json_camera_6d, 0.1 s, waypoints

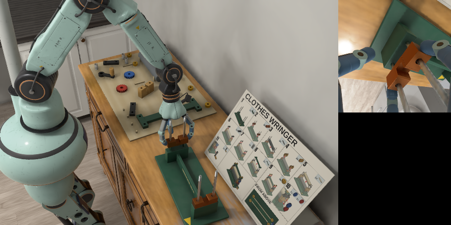R 20 85 1325, 8 88 47, 34 42 -84, 75, tips 0 -39 145, 45 21 146, -44 20 146. Base. Camera 1061, 1 -74 -67
{"arm": {"position": [0.020, 0.085, 1.325], "rotation": [0.938, -0.228, 0.260, 0.335, 0.420, -0.843], "gripper": 0.075, "thumb": [0.000, -0.039, 0.145], "index": [0.045, 0.021, 0.146], "middle": [-0.044, 0.020, 0.146]}, "base": [0.000, 0.000, 0.000]}

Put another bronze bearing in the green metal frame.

{"arm": {"position": [0.020, 0.099, 1.339], "rotation": [0.938, -0.225, 0.262, 0.337, 0.427, -0.839], "gripper": 0.061, "thumb": [0.000, -0.039, 0.145], "index": [0.031, 0.018, 0.145], "middle": [-0.030, 0.017, 0.145]}, "base": [0.000, 0.000, 0.000]}
